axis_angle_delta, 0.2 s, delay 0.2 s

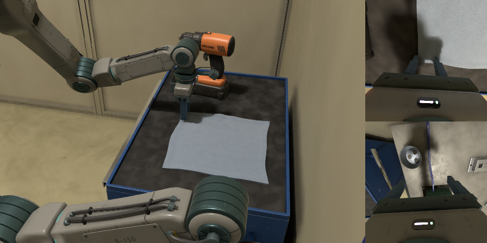R 725 -239 204, 0 0 -100, 0 -100 0, 110. L 542 418 97, 0 0 -100, 2 -100 0, 40. Camera 748 -546 770, -18 79 -59, 98 22 0

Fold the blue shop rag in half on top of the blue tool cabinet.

right position: 0.0 0.0 0.0
left position: 0.0 0.0 -0.1
